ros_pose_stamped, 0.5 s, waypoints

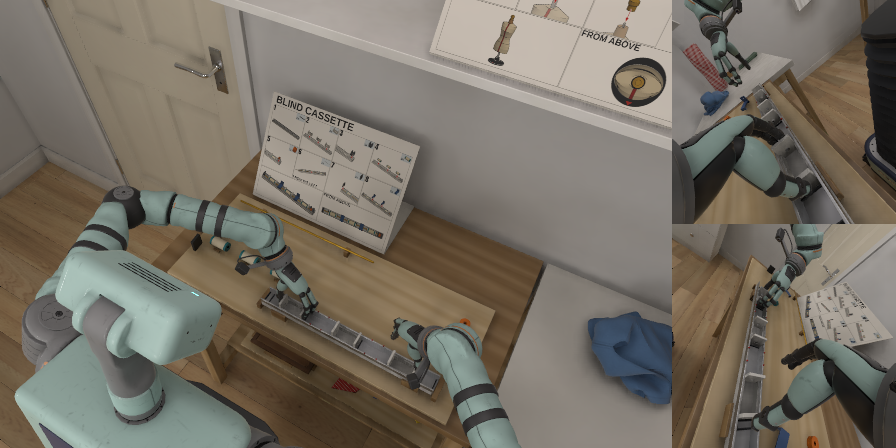R 442 -267 126, 0 0 -100, 53 85 0, 74, tips 13 -4 104, 17 81 107, 3 83 105. L 445 13 62, -18 0 -98, 0 100 0, 56, tips 13 -5 105, 18 -73 105, 4 -73 105. Base. Camera -36 -375 1128, 54 31 -78, 50 -87 0
right_pose: {position: {x: 0.4417, y: -0.2669, z: 0.1258}, orientation: {x: -0.277, y: -0.961, z: 0.000, w: 0.001}}
right_gripper: {position: 0.0736}
right_thumb: {thumb_x: 0.0127, thumb_y: -0.0044, thumb_z: 0.1044}
right_index: {index_x: 0.0174, index_y: 0.0808, index_z: 0.1067}
right_middle: {middle_x: 0.0034, middle_y: 0.0828, middle_z: 0.1051}
left_pose: {position: {x: 0.4449, y: 0.0126, z: 0.0619}, orientation: {x: 0.002, y: -0.996, z: 0.000, w: 0.091}}
left_gripper: {position: 0.0556}
left_thumb: {thumb_x: 0.0131, thumb_y: -0.0047, thumb_z: 0.1046}
left_index: {index_x: 0.0180, index_y: -0.0726, index_z: 0.1052}
left_middle: {middle_x: 0.0037, middle_y: -0.0731, middle_z: 0.1050}
base: {forward: 0.0000, left: 0.0000, turn_left: 0.000}

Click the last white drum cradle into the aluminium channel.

right_pose: {position: {x: 0.4417, y: -0.2662, z: 0.1258}, orientation: {x: -0.277, y: -0.961, z: 0.001, w: 0.001}}
right_gripper: {position: 0.0739}
right_thumb: {thumb_x: 0.0127, thumb_y: -0.0056, thumb_z: 0.1042}
right_index: {index_x: 0.0176, index_y: 0.0843, index_z: 0.1048}
right_middle: {middle_x: 0.0034, middle_y: 0.0820, middle_z: 0.1051}
left_pose: {position: {x: 0.4449, y: 0.0129, z: 0.0556}, orientation: {x: 0.001, y: -0.996, z: 0.002, w: 0.091}}
left_gripper: {position: 0.0411}
left_thumb: {thumb_x: 0.0143, thumb_y: -0.0337, thumb_z: 0.1005}
left_index: {index_x: 0.0176, index_y: -0.0536, index_z: 0.1032}
left_middle: {middle_x: 0.0030, middle_y: -0.0624, middle_z: 0.1035}
base: {forward: 0.0007, left: 0.0003, turn_left: 0.000}
